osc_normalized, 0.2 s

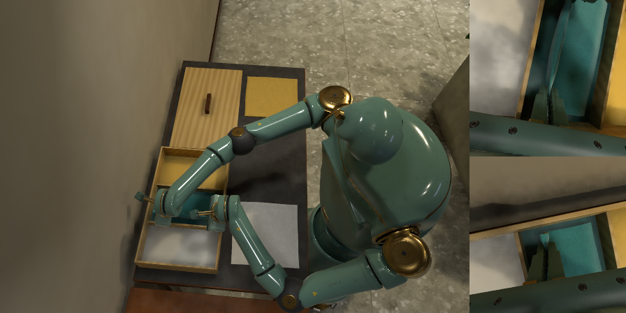R 712 -125 829, 23 -28 -93, -32 -93 20, 4. L 560 -72 828, 29 -30 -91, -32 -92 21, 4. Base. Camera 574 370 1958, -12 -50 -86, -97 23 0

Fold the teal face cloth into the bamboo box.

[-0.001, 0.001, -0.002, -0.003, 0.005, 0.000, 0.96, 0.003, 0.002, 0.000, -0.003, 0.004, 0.000, 0.97, 0.000, 0.000, 0.000]
